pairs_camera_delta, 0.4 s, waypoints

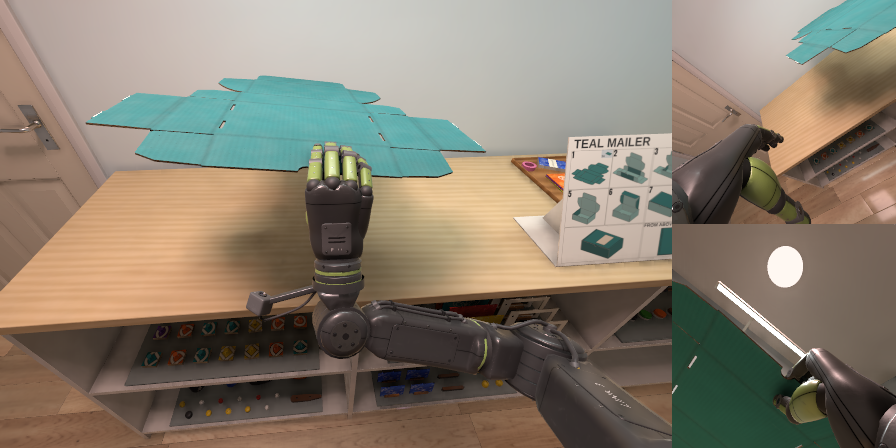R -19 -91 393, -6 -85 53, 2 -53 -85, 0, tips 15 39 124, 20 51 126, 4 50 126, -13 49 121, -28 50 109. L -444 22 216, 0 76 64, 10 64 -76, 96, tips 15 12 123, 21 -106 124, 4 -106 125, -13 -107 122, -28 -104 102. Base. Head -6 40. Camera 1389, 0 -77 -64

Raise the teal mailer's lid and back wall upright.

R: position x=+1 y=+0 z=+0 rotation rx=+0.3 ry=-0.2 rz=+0.2 grip=+1 thumb thumb_x=+3 thumb_y=+32 thumb_z=-16 index index_x=-1 index_y=-21 index_z=-10 middle middle_x=+0 middle_y=-8 middle_z=-4 ring ring_x=+0 ring_y=-2 ring_z=-1 little little_x=+0 little_y=+0 little_z=+0 | L: position x=+1 y=+0 z=+0 rotation rx=+0.0 ry=+0.0 rz=+0.1 grip=-52 thumb thumb_x=+51 thumb_y=-104 thumb_z=-41 index index_x=+6 index_y=-37 index_z=-26 middle middle_x=+0 middle_y=-43 middle_z=-20 ring ring_x=-4 ring_y=-32 ring_z=-18 little little_x=-9 little_y=-14 little_z=-11 | base forward=+0 left=+0 turn_left=+0.0 | head pan=-0.1 tilt=+0.0
